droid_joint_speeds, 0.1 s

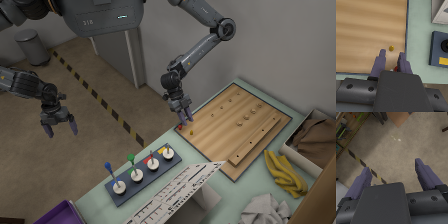R joints 56 72 -93 134 -62 -45 151, 303 -301 868, 25 -5 -97, -18 -98 0, 94. L joints 23 54 -86 121 42 -75 64, 384 248 828, 58 21 -79, 35 -94 0, 28. Torso joints 470. Base. Camera 941 -3 1632, -61 17 -77, 30 95 -2

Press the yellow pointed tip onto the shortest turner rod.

[0.00, -0.01, 0.00, 0.00, 0.00, 0.00, 0.00, 0.00, -0.44, -0.17, 0.69, -0.39, -0.67, 0.29, 0.24, 0.71, 0.000, 0.000, 0.000, 0.00]
